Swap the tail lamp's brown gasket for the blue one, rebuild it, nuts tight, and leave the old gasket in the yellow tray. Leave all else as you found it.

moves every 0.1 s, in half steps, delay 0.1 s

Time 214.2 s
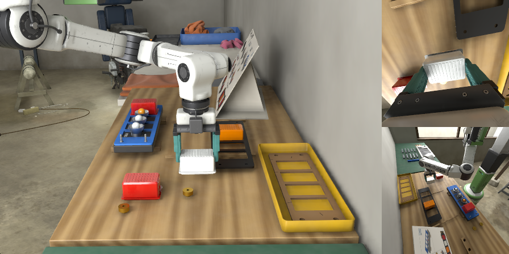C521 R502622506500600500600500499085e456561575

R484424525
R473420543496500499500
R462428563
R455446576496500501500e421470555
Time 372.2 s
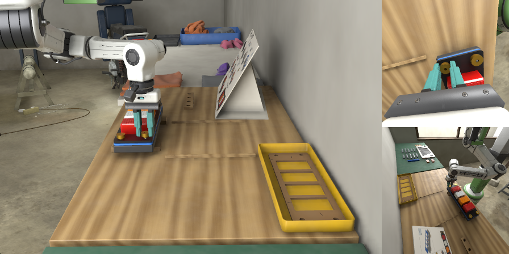C521 R465620548500600500405500531024e397558595

R500502500500624498500
R500502500500624498500
R500502500500624498500
R500502500500624498500e513456507
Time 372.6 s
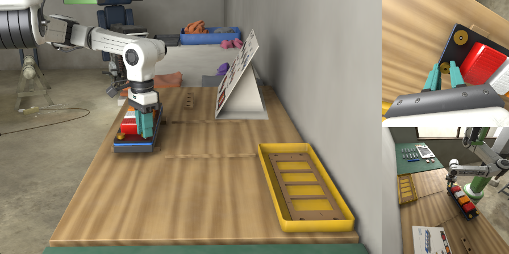C521 R465620548500600500465500594024e400549598

R500502500500622498500
R500502500500622498500
R500502500500622500500e516462504
R500502500502624500500
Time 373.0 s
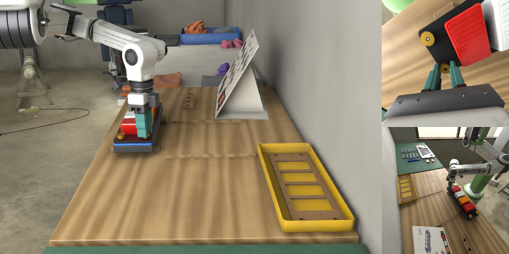C521 R465620548500600499550500586024e403540599

R500502500502624499500
R500502498500622498500e516464502
R500502498500622498500
R500502498500622498500
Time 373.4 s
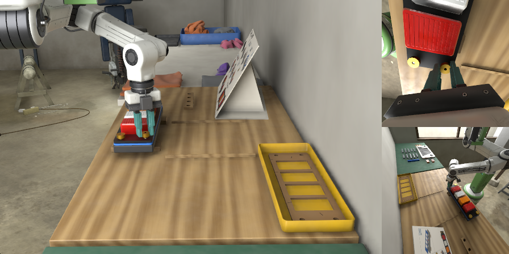C521 R465620549500600500599500515024e406533599

R500502498500622498500
R500502498500622498500
R500502498500622500500e515468499
R500502498500622500500
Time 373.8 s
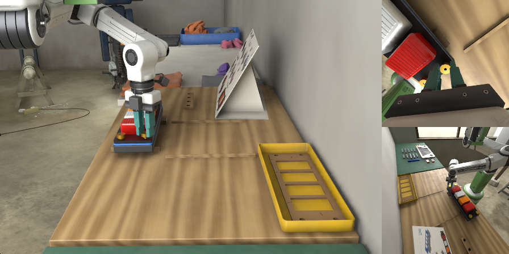C521 R465620549500600500574500433024e409527598

R500500498500622500500
R500500498500622500500
R500502498500614500514e511478498
R500502500500574500507
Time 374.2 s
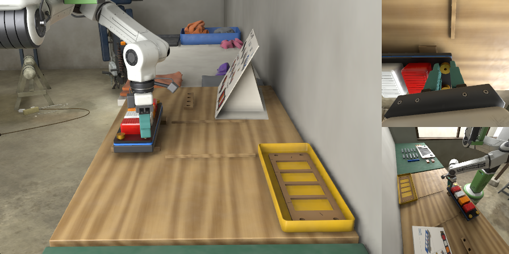C521 R465620548500600500496500400024e412522597

hold
R500500500
R500498500498492500500
R500498500498450500500
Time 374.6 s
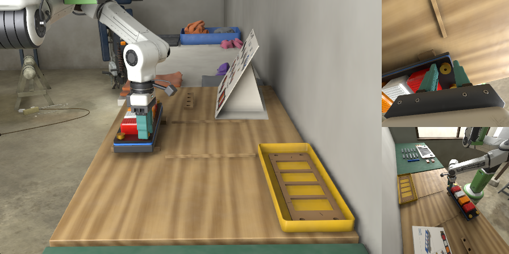C521 R465621548500600500485500401031e412522597

R498500500500406500500
R498500500500384500500e491516502
R500498500500378500500
R500498500500378500500
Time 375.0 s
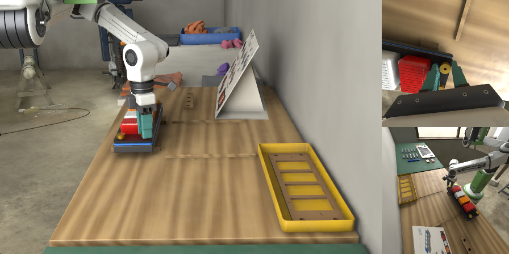C521 R465620548500600500558500419031e410525598

R500500500500378502500
R500500500500378502500
R500500500500378500500e489522502
R498498500500378500500
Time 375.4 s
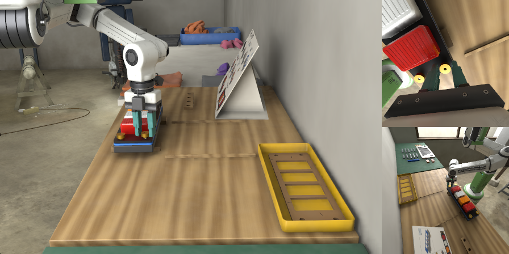C521 R465620548500600500600500494031e407531599

R500498500500378502500
R500500500500378502500
R500500500500378502500
R498500500500380500500e488532497
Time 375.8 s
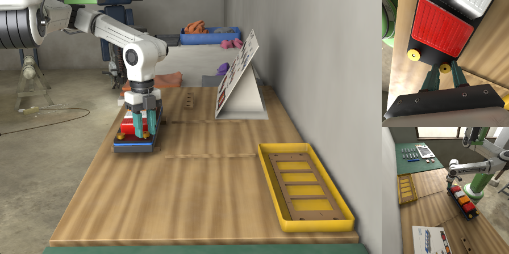C521 R465620548500600499567500574031e404538599

R500500500500380500500
R500500498500378502500
R500500500500378502500e491536496
R500500500500378500500
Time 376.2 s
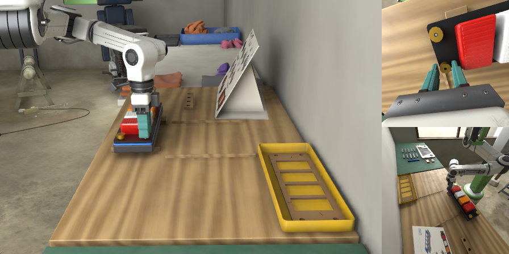C521 R465620548500600500485500599031e401546598

R500500500500378500500
R500500500500378502500e489538493
R500500500500378502500
R500500500500378500500
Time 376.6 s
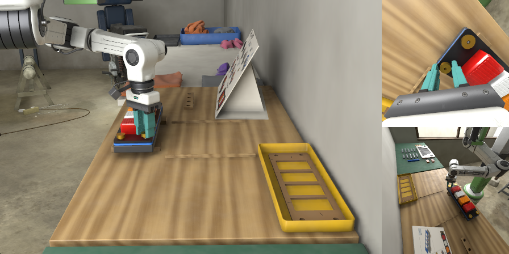C521 R465620548500600500413500550031e398554597

R499500498500378500500
R500498500500380500500e489546485
R500500500500388500468
R500500500500428500500
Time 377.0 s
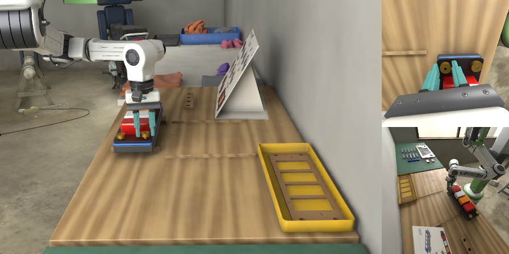C521 R465620548500600500406500467031e395565593

R500500498500472500500
hold
hold
hold
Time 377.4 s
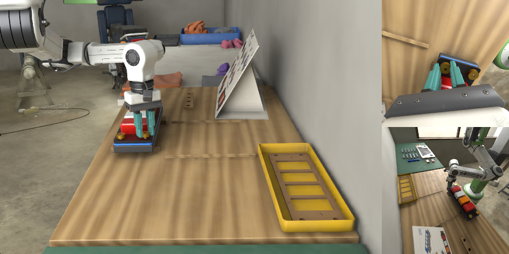C521 R465620548500600500411500455024e395567593

R500500500500508500500
R500500500500550500500e506474510
R500500500500594500500
R500500500500616500500
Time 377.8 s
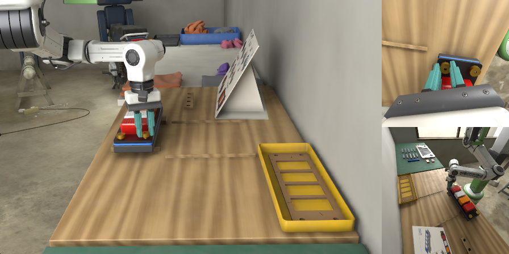C521 R465620548500600500401500488024e396562594

R500500500500620498500e513446515
R500500500500622498500
R500498500502622499500
R500498500502622499500
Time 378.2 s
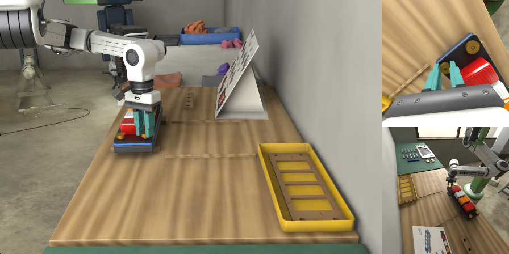C521 R465620548500600500428500570024e399552597

R500498500500622498500
R500498500500622500500e515458506
R500498500500622500500
R500498500500622500500e518456504
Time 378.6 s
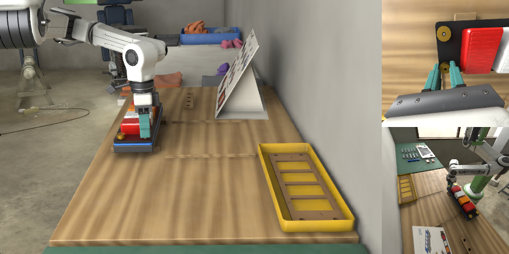C521 R465620548500600500509500600024e402544598

R500498500500622498500
R500498500500622498500
R500498498500622498500
R500498498500622500500e518464500
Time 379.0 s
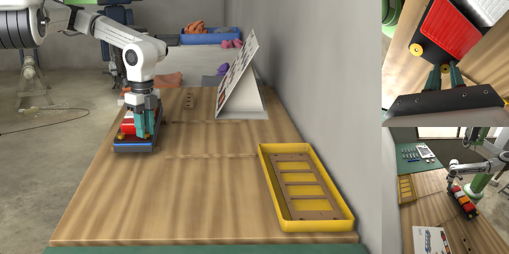C521 R465621548500600500583500556024e404536599

R500498498500622498500
R500498500500622498500
R500498500500622498500e517468496
R500498500500622498500
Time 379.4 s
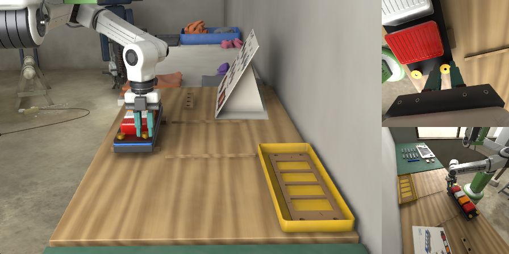C521 R465621548500600500596500470024e408529599

R500498498500622498500
R500498498500622498500
R500498500500622498500e514474495
R500498500500622498500
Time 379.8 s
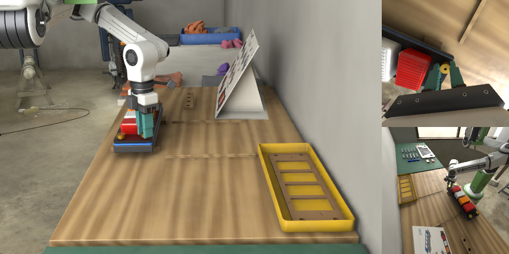C521 R465621548500600500526500404024e411524598

R500498500500614498514
R500498500500572500508
hold
R500498500500504500500
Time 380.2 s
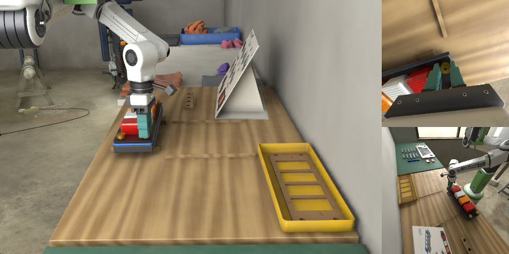C521 R465620548500600500484500401033e413521597

hold
hold
hold
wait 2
R500500500500450500500e498502501
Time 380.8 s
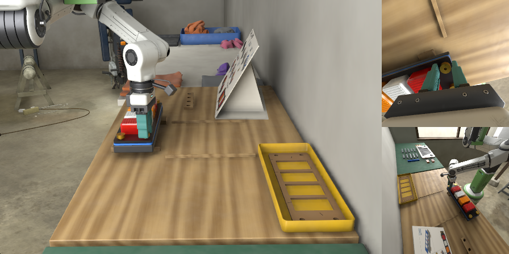C521 R465620548500600500484500401032e412521597

R500500500500402500500
R500500500500380500500
R498500500500378500500
R500500498500378500500e489522504
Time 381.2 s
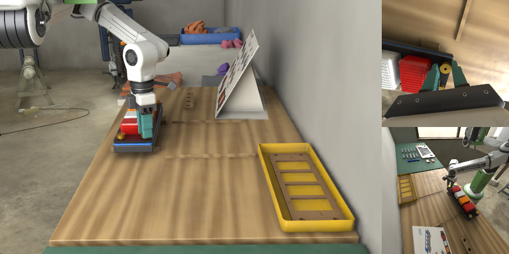C521 R465620548500600500559500419032e410526598

R500500500500378500500
R500500500500378500500
R498500500500378500500
R499500498500378502500
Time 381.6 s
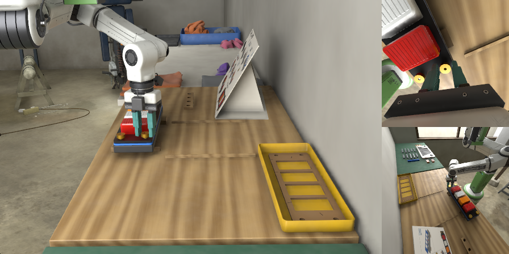C521 R465621548500600500600500495032e407531599

R500500500500378500500e487528501
R500500500500380500500
R500500500500380500500
R500500500500378502500e488534499
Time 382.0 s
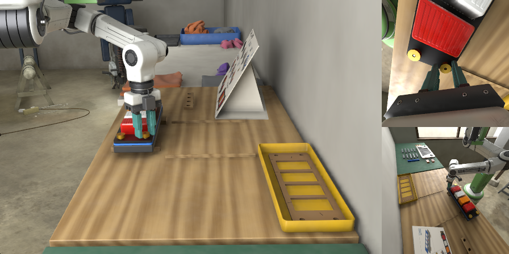C521 R465621548500600500567500574032e404538599

R500500500500378502500
R500500498500378500500
R500500500500378500500e484538496
R500498500500378500500
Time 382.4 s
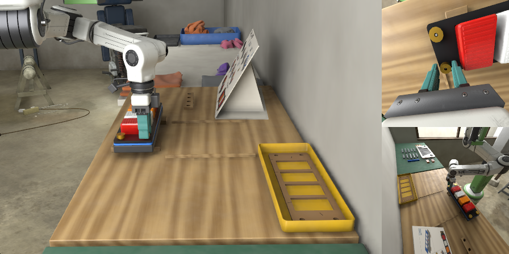C521 R465621548500600500485500599032e401546598

R500498500500378500500e487536495
R500500498500378500500
R500500500500378500500
R500500500500380500500e486546489
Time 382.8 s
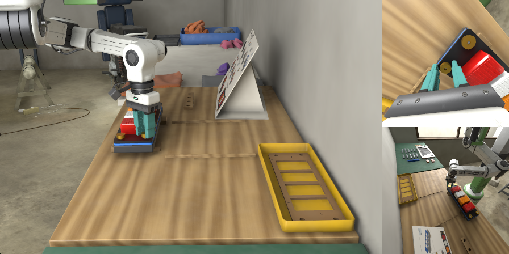C521 R465621548500600500413500550032e398555596

R498500500498380500500
R500500500498378500500e490546483
R500500500500386502468
R500500500500428502500
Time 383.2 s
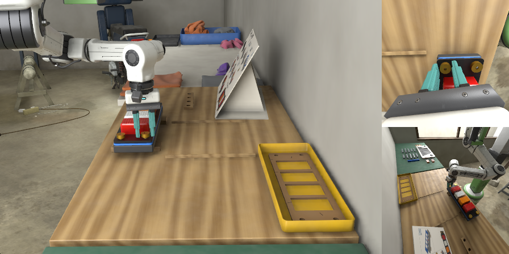C521 R465621548500600500406500466032e396565593

R500500500500472500500
hold
hold
hold
R500498500500510500500
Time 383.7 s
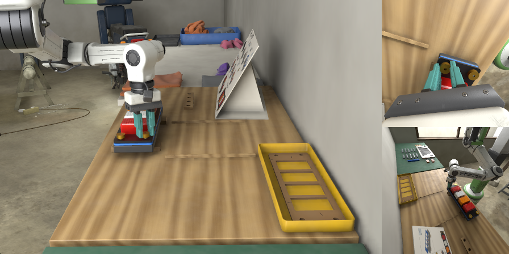C521 R465621548500600500411500455025e395567593

R500498500500550500500e506474510
R500498500500594498500
R500498500500616498500e510448517
R500498500500622498500
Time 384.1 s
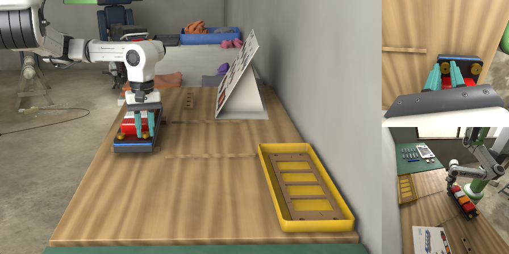C521 R465621548500600499401500510025e397560595

R500498500500622498500
R500498500500622498500e514450511
R500498500500622498500
R500498500500622498500
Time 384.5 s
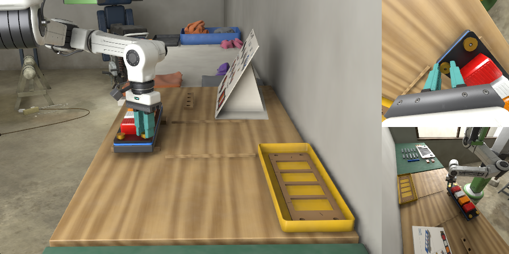C521 R465621548499600500437500577025e400549598

R500498500500622498500
R500498500500622498500e513458505
R500498500500622498500
R500498498500620498500
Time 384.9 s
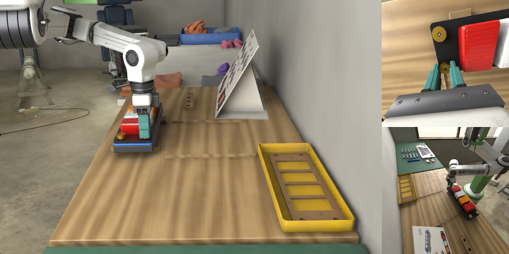C521 R465621548500600500520500598025e403541599

R500498498500620498500e514464501
R500498498500622498500
R500498500500622498500
R500498500500622498500e517466498
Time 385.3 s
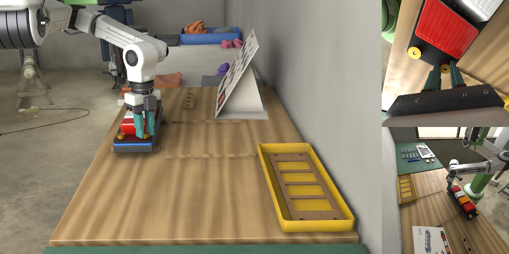C521 R465621548500600500589500546025e406535599

R500498498500622498500
R500498498500622498500
R500498498500622498500
R500498498500622498500e513472497
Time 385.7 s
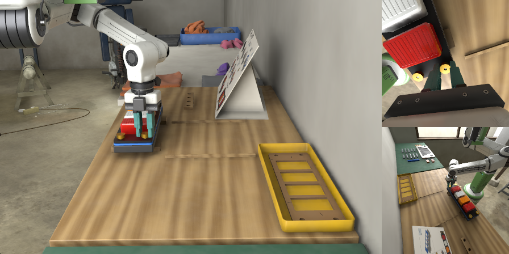C521 R465621548500600500592501460025e409528598

R500498498500622498500
R500498498499622498500
R500498498498622500500e511472496
R500498498500614500514
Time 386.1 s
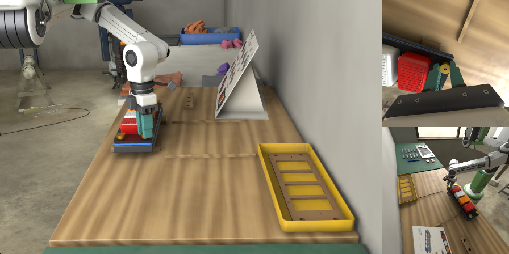C521 R465621548500600500527500404025e412523598

R500498498500572500507
R500498500498528500500
hold
hold
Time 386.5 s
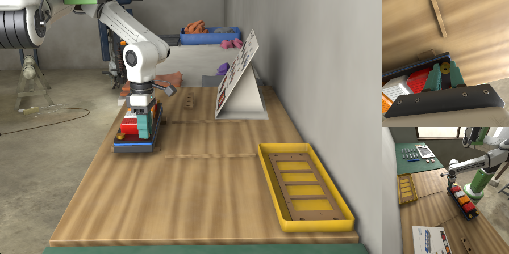C521 R465621548500600500483500401030e413521597

hold
R500498500500492500500
R500498500500450500500
R498500500500406500500
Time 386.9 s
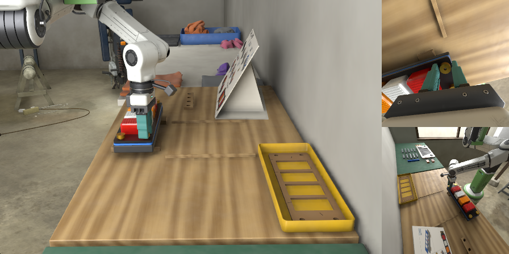C521 R465621548500600500498500400032e412522597

R498500500500382500500e489518504
R500500500500378500500
R500500500500378500500
R500500500500378502500
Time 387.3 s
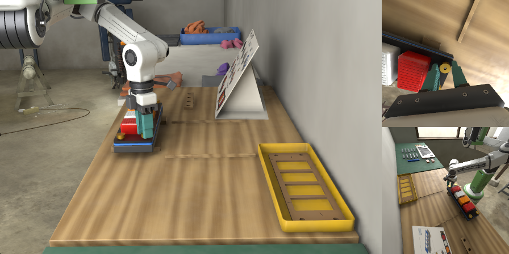C521 R465621548501600500567500426032e409527598

R500500500500378502500
R500500500500378500500e489524502
R498500500500378500500
R500500500500380500500
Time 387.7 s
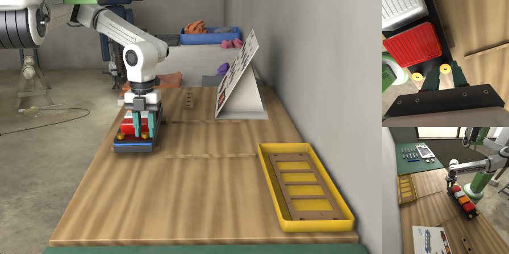C521 R465621548500600500600500506032e406533599

R500500500500380502500e487530501
R500500500500378502500
R500500500500378500500
R500500500500378500500e488534497
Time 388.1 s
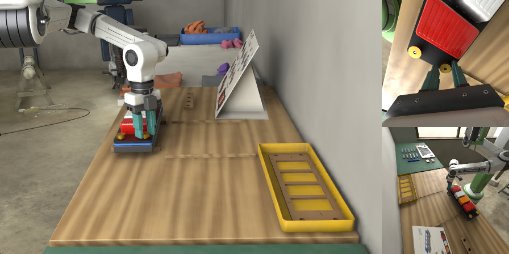C521 R465621548500600500559500581032e403540599

R500498498500378500500
R500498500500378502500
R500500500500378502500
R500502500500378500500e487540493
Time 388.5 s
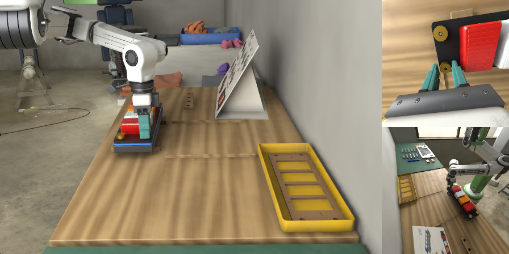C521 R465621548500600500474500596032e400548598

R500500498500378500500
R498498500500378500500
R500500500500378500500e486544490
R500500500500380500500
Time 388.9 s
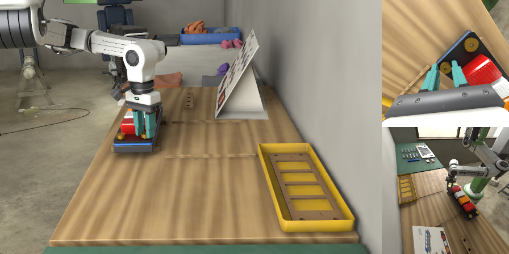C521 R465621548500600500408500540032e397557596

R500500500500380500500
R498500500500386500468e489544485
R500500500500428500500
R500498498500472500500
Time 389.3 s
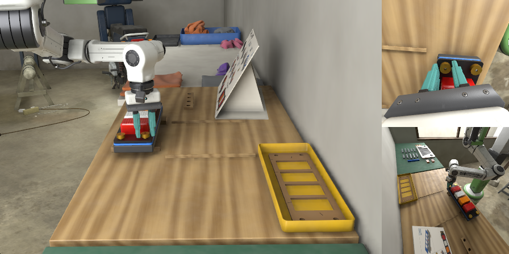C521 R465621548500600500408500460032e395566593

hold
hold
hold
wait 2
R500500500500550500500
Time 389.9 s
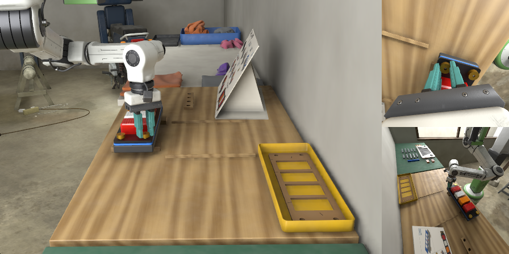C521 R465621548500600500411500455024e396566593

R500500500500600500500
R500500500500620500500e512446517
R500498498500622500500
R500498498500622500500
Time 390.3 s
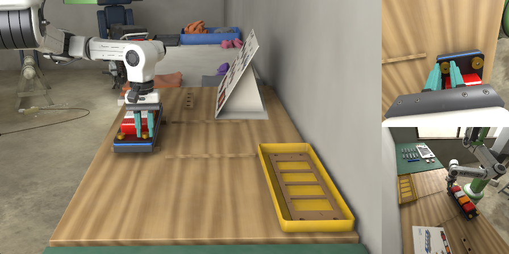C521 R465621548500600500405500532024e398556596

R500498498500622500500e514456511
R500498500500622498500
R500498500500622498500e513456507
R500498500500622500500
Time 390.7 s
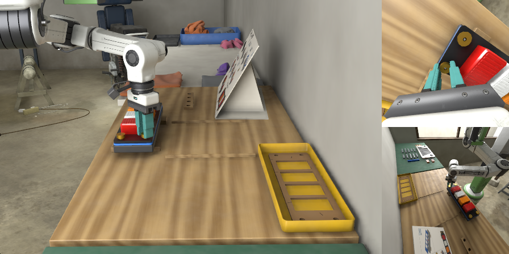C521 R465621548500600500455500589024e401547598

R500498498500622500500e515454508
R500498498500622498500
R500498500500622498500
R500498500500622498500
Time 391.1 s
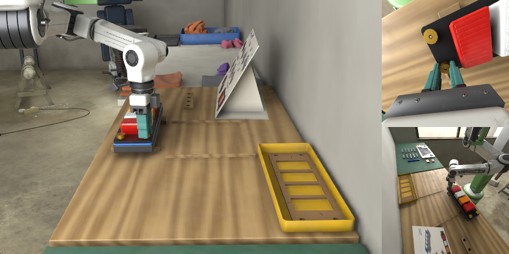C521 R465621548500600500551500586024e404539599

R500498500500620500500e516466500
R500498500500620498500
R500498500500622498500e517464498
R500498500500622498500
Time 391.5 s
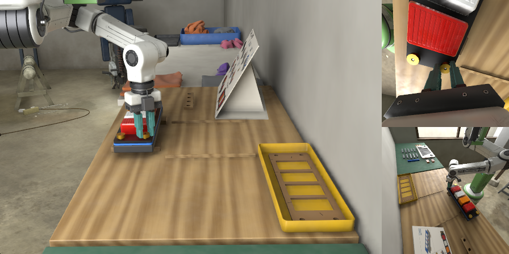C521 R465621548500600500597500526024e407532599

R500498500500622498500
R500498500500622498500e513472497
R500498500500622498500
R500498500500622498500e513470497
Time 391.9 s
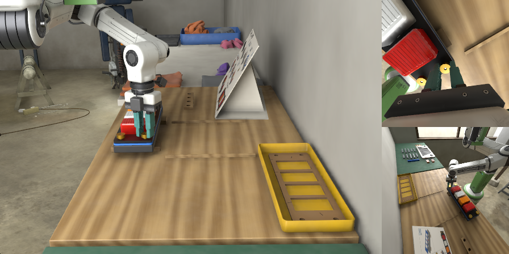C521 R465621548499600500581501441024e410526598

R500498500500622498500
R500498498500622498500
R500498498499614498515
R500498498499572498508
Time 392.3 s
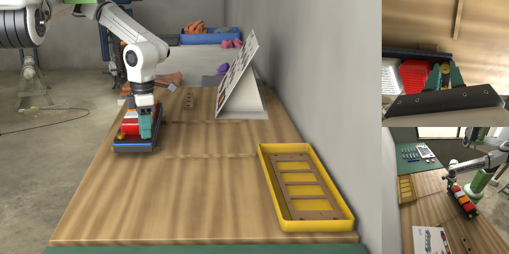C521 R465621548500600500505500400024e413522597

R500498500500528500500
hold
R500498500500492500500
R500500500500450500500e493506503
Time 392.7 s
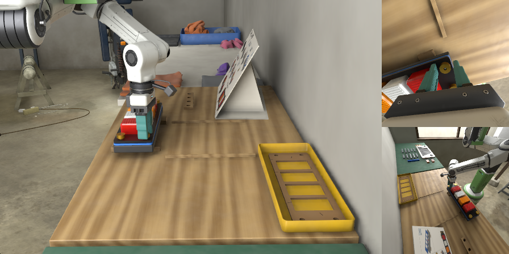C521 R465621548500600500484500401034e413521597

R500500500500404500500
R500500500500382500500e486520505
R498500500500378500500
R500500500500378500500
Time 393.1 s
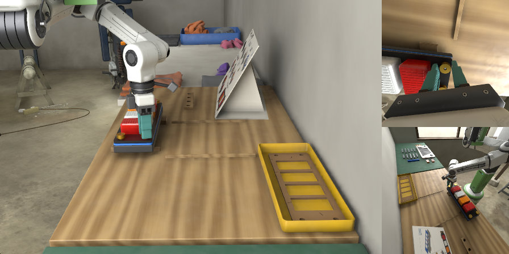C521 R465621548500600500559500419032e410525598

R500500500500378500500e487526503
R500500500500378500500
R500500498500380500500e491522502
R500500500500380500500
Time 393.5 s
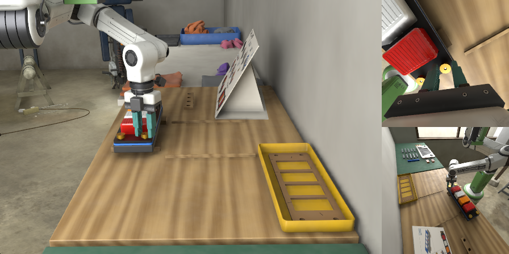C521 R465621548500600500599500484032e408531599

R500500500500378500500
R500500500500378502500e485532503
R500500500500378502500
R500500500500378500500
